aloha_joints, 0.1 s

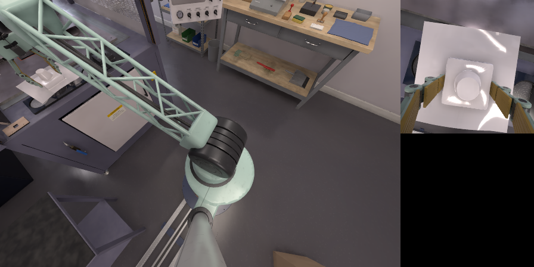R joints 0 63 44 0 66 1, 1133 -4 1000, 12 0 -99, -1 -100 0, 115. Torso joints 155. Base. Camera 10 154 1564, 21 -40 -89, -88 -47 0
[0.003, 1.105, 0.771, -0.004, 1.146, 0.009, 0.65, 0.155, 0.000, 0.000, 0.000]

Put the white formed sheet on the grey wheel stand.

[0.001, 1.088, 0.808, -0.004, 1.123, 0.011, 0.54, 0.155, 0.000, 0.000, 0.000]
